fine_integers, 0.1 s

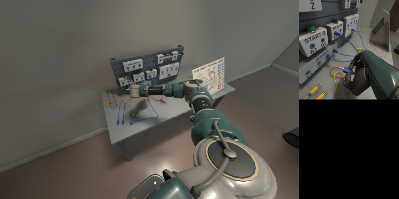R 632 -323 888, 48 -4 -88, 3 -100 7, 3, tips 18 34 106, 18 58 107, 7 45 63, -10 43 56, -22 42 51. Base. Head -33 48. Camera 120 -48 1451, 56 -36 -74, -55 -84 0
63211,-32265,88785,29889,686,7573,259,1810,3374,10597,1848,5755,10700,664,4511,6282,-1038,4256,5594,-2187,4197,5071,0,0,0,-5773,8363

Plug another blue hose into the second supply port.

67349,-33043,85261,29541,-940,7250,0,1908,4273,10094,2002,4804,10247,666,4518,6283,-1063,4249,5623,-2113,4115,5124,-4,-10,0,-5770,8363
